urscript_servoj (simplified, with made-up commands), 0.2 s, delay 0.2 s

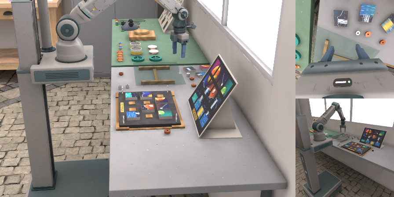R joints 3 48 20 85 -19 51 -2, 641 96 121, 0 0 -100, 42 -91 0, 70. Torso joints 610. Base. Camera 228 -2016 822, 10 90 -41, 99 -11 0
servoj([0.0598, 0.8362, 0.3488, 1.4823, -0.3360, 0.8823, -0.0305])
rq_move(93)
set_torso([0.610])
set_base([0.000, 0.000, 0.0000])

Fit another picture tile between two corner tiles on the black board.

servoj([-0.0627, 1.0846, 0.2950, 1.0994, -0.3123, 0.9904, 0.0883])
rq_move(91)
set_base([0.000, 0.000, 0.0002])
